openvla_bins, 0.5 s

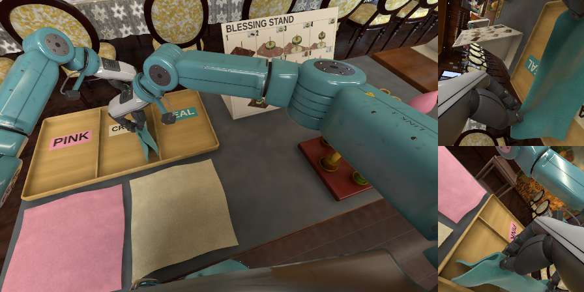R -229 -51 503, -14 43 89, -99 2 -17, 0, tips 14 37 125, 21 52 126, 5 51 126. L -283 -186 598, -15 18 97, -94 27 -19, 0, tips 16 -37 125, 23 -51 126, 4 -49 126. Base. Head -8 55. Camera 507, 0 -57 -82

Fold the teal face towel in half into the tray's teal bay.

156 126 142 127 129 127 0 128 128 128 128 128 128 128 128 128 156 126 142 128 128 128 0 128 128 128 128 128 128 128 128 128 128 128 128 128 128
